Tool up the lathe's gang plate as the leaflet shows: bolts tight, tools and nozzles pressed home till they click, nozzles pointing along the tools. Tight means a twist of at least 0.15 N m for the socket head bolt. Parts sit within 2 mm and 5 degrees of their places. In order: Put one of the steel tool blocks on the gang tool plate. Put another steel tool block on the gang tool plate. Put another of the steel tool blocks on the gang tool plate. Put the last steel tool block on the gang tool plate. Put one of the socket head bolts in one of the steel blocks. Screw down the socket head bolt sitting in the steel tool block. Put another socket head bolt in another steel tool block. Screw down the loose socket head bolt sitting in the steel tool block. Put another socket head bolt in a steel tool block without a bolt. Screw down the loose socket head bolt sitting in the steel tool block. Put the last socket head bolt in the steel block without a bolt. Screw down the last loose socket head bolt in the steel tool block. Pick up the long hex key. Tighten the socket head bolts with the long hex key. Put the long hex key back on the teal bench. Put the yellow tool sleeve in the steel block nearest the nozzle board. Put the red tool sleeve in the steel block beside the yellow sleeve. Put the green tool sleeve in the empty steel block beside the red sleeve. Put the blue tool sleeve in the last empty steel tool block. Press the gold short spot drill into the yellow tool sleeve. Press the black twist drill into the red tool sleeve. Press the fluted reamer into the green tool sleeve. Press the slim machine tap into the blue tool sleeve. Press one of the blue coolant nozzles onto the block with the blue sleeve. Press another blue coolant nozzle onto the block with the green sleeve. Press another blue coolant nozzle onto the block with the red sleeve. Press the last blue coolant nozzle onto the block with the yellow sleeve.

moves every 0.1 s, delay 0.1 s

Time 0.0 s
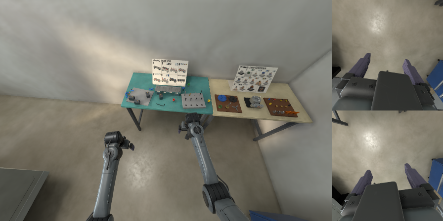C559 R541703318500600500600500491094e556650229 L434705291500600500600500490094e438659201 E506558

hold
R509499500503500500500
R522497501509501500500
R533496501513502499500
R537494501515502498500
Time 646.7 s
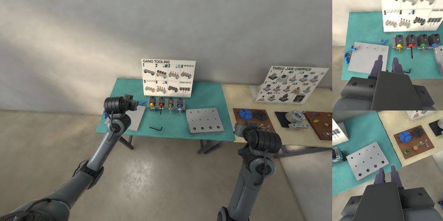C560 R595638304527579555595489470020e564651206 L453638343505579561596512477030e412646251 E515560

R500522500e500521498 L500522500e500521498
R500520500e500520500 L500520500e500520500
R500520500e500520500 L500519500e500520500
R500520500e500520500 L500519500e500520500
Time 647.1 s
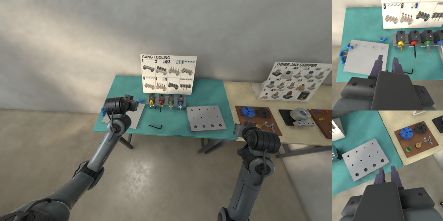C560 R597641299527579556595488471020e567654200 L455641337505579561597512477030e415649244 E515560

R500516499e500520502 L500517500e499518503
R500509500e500514505 L500509500e498513505
hold
hold
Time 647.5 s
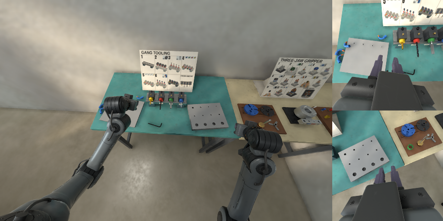C560 R590638308527579556595489471020e559653210 L447637346505579561597512477030e407648254 E515560

hold
R500501499
L500501500500500500503
L500504507499502501500
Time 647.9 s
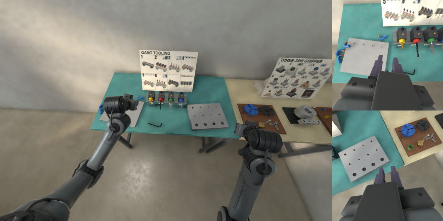C560 R590638307527579556595489471020e559653210 L447637346505579561597512477030e407648254 E515560

L500510516496506501500
L501515525494510502500
L502519531492513502500
L502521535491514503500
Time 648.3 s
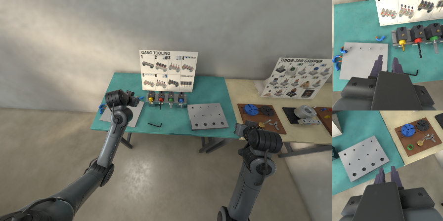C560 R590637307527579556595488471020e559653210 L447643354510583555593512466030e419649255 E515560

L502522535491515503500
L500521535492515503500
L500521535492514503500
L500521535492514503500
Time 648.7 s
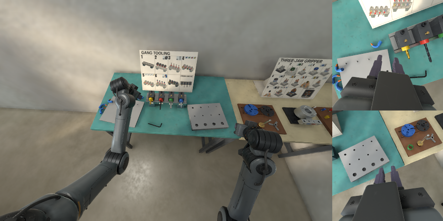C560 R590637307527579556595488471020e559653210 L448652369517590539582509444033e436643266 E515560

L500521535492515503500
L500520534492514503500
L499519534492513503500
L499518527493511502500
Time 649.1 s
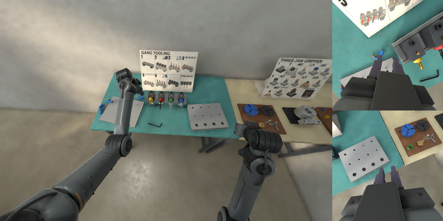C560 R590637307527579556595488471020e559653210 L449662384520595523567503426033e441630282 E515560

L499516515496506501500
L498513506499502501500
L498508502500501500500
L499504502
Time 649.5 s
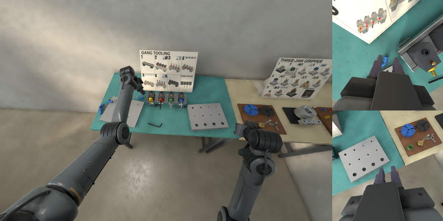C560 R590638307527579556595488471020e559653210 L449669390521597515560500420033e439618292 E515560

hold
hold
hold
hold
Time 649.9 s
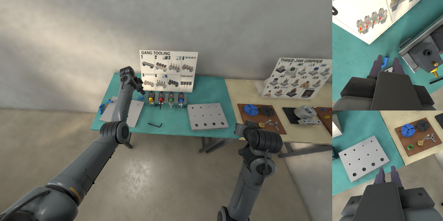C560 R590638307527579556595489471020e559653210 L449669391521597515560500420033e439618292 E515560

hold
L499508500500500501500
L499516500500501501500
L499518500
L499516500
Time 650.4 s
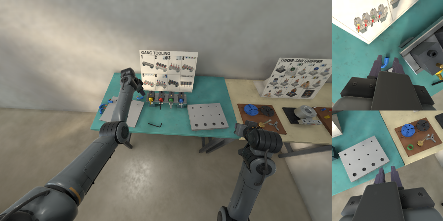C560 R590638307527579556595489471020e559653210 L449673391520597515560500420033e439618292 E515560

L500515500
L500516500
L500515500
L500512500
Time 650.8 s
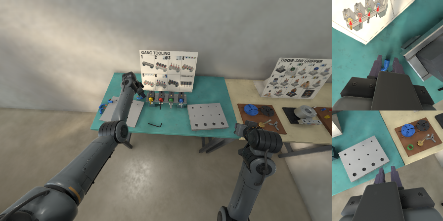C560 R590638307527579556595489471020e559653210 L448680391520597515560500420033e438617292 E515560

L500508500
L500504500
hold
hold
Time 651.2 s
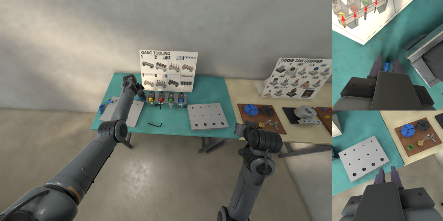C560 R590638307527579556595489471020e559653210 L448684391520597515559500420033e438617293 E515560

L500500500500500500467
hold
hold
hold
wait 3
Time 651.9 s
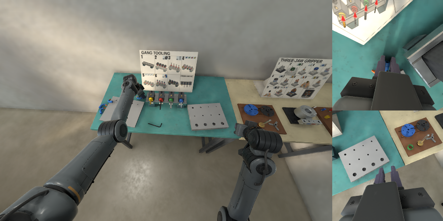C560 R590638307527579556595489471020e559653210 L448684391520597515560500420016e438617293 E515560

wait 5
L501501500
hold
hold
R491496508501496498519 L500488500500500500500
R482493517502492497500 L497475503502501502500
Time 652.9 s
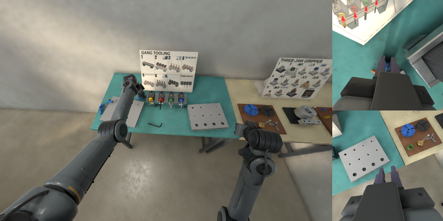C560 R589637308527579556595488471020e559653210 L448683391520597515560500420016e438617293 E515560

R477490523503489496500 L484470517510503508500
R474489525503488495500 L471472530519505515500
R473489525504488495500 L466473534523507519500
R473489524504488495500 L467473534524508520500
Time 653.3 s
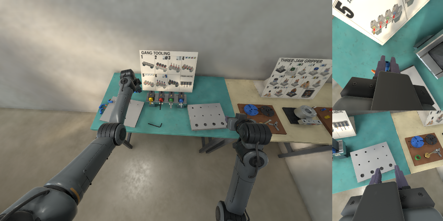C560 R579633318522574563598482487039e558652215 L440671400506594533553525419016e436620291 E515560

R473488524504488495500 L470472533524509521500
R472488523503487495500 L475469530523509521500
R471487522504487495500 L481468525521509520500
R470487521504488494500 L486468520519508519500
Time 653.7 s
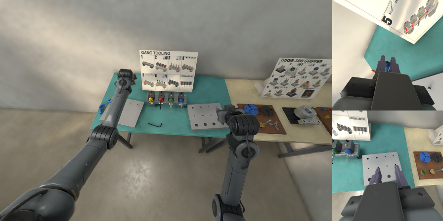C560 R566628329514569571597475505039e555650221 L428657413485575564527566430016e426624289 E515560

R471486519504489494500 L491472515516507517500
R471486519504489494500 L495474512514506515500
R469486518505488494500 L498470511516508517500
R468485517505488494500 L501463510518509521500
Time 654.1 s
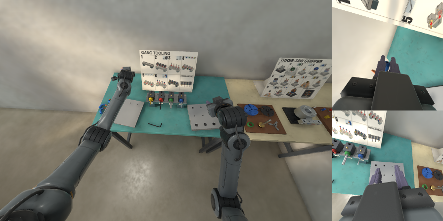C560 R553621337508564577592465519039e554647228 L424644420476552582501585447016e418625288 E515560

R468485515504488494500 L506461506519509523500
R469485514504489494500 L511463504519509522500
R468485513505489494500 L512470501515508518500e490500498
R468486512505489494500 L512476498512506514500
